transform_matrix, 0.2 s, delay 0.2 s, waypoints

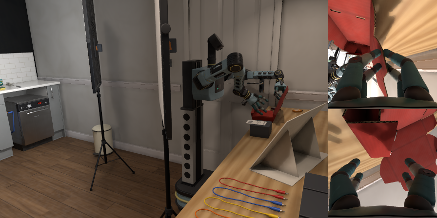R 431 26 942, 71 39 -59, -9 88 47, 95, tips 19 -55 131, 19 56 131, -19 56 131, -19 -55 131. L 501 314 960, 20 -70 -69, 93 35 -8, 2, tips 19 7 131, 19 -11 132, -19 -9 131, -19 9 132. Base. Camera 742 -1769 1392, -52 82 -25, 85 53 -4
right matrix: -0.701 -0.094 0.707 0.431 0.274 0.879 0.389 0.026 -0.658 0.467 -0.591 0.942; gripper: 0.095; thumb: 0.019 -0.055 0.131; index: 0.019 0.056 0.131; middle: -0.019 0.056 0.131; ring: -0.019 -0.055 0.131
left matrix: -0.300 0.933 0.200 0.501 0.626 0.351 -0.696 0.314 -0.719 -0.083 -0.690 0.960; gripper: 0.002; thumb: 0.019 0.007 0.131; index: 0.019 -0.011 0.132; middle: -0.019 -0.009 0.131; ring: -0.019 0.009 0.132
base: 0.000 0.000 0.000

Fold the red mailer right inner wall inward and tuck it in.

right matrix: -0.708 -0.099 0.699 0.436 0.305 0.851 0.428 0.018 -0.637 0.516 -0.572 0.937; gripper: 0.071; thumb: 0.019 -0.043 0.131; index: 0.019 0.043 0.131; middle: -0.019 0.042 0.131; ring: -0.019 -0.042 0.131
left matrix: -0.275 0.935 0.224 0.496 0.629 0.351 -0.693 0.313 -0.727 -0.050 -0.685 0.962; gripper: 0.000; thumb: 0.019 -0.005 0.125; index: 0.019 0.010 0.121; middle: -0.019 0.009 0.122; ring: -0.019 -0.012 0.121
base: 0.000 0.001 0.001
